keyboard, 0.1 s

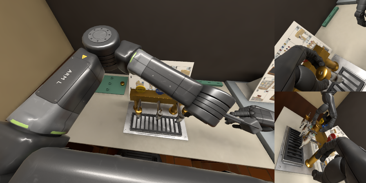R 410 401 128, -36 91 18, -82 -40 41, 26, tips 15 26 124, 24 67 126, 7 68 126, -10 40 66, -21 39 60. L 222 378 180, 0 100 0, -53 0 -85, 30, tips 15 -24 124, 24 -68 125, 7 -69 125, -10 -42 56, -22 -42 51. Base. Head 7 52. Camera 623, 0 80 60, 100 1 0

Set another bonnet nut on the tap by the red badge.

L> f2 x15
